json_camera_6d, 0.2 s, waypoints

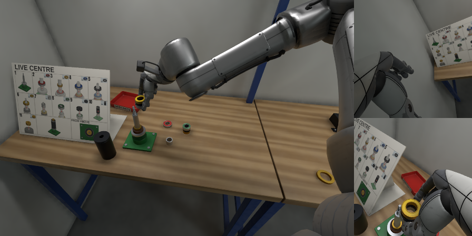R -120 -55 585, -37 78 51, -35 -63 70, 22, tips 14 23 134, 16 74 135, 7 49 68, -11 47 60. L -629 -37 124, 0 75 66, 34 62 -70, 104, tips 9 10 133, 25 -112 135, 7 -113 135, -11 -113 131. Base. Head -20 41. Camera 557, 0 -75 -66
{"right": {"position": [-0.120, -0.055, 0.585], "rotation": [-0.863, -0.080, -0.499, -0.347, -0.626, 0.699], "gripper": 0.022, "thumb": [0.014, 0.023, 0.134], "index": [0.016, 0.074, 0.135], "middle": [0.007, 0.049, 0.068], "ring": [-0.011, 0.047, 0.060]}, "left": {"position": [-0.629, -0.037, 0.124], "rotation": [0.939, -0.228, 0.258, 0.344, 0.622, -0.703], "gripper": 0.104, "thumb": [0.009, 0.010, 0.133], "index": [0.025, -0.112, 0.135], "middle": [0.007, -0.113, 0.135], "ring": [-0.011, -0.113, 0.131]}, "base": [0.000, 0.000, 0.000], "head": [-0.351, 0.724]}

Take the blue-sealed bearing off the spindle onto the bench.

{"right": {"position": [-0.089, -0.028, 0.608], "rotation": [-0.862, -0.084, -0.501, -0.348, -0.621, 0.703], "gripper": 0.007, "thumb": [0.015, 0.044, 0.129], "index": [0.019, 0.051, 0.128], "middle": [0.007, 0.047, 0.069], "ring": [-0.011, 0.046, 0.060]}, "left": {"position": [-0.628, -0.038, 0.125], "rotation": [0.939, -0.227, 0.259, 0.344, 0.623, -0.702], "gripper": 0.104, "thumb": [0.009, 0.010, 0.133], "index": [0.025, -0.112, 0.135], "middle": [0.007, -0.113, 0.135], "ring": [-0.011, -0.113, 0.131]}, "base": [0.000, 0.000, 0.000], "head": [-0.336, 0.721]}
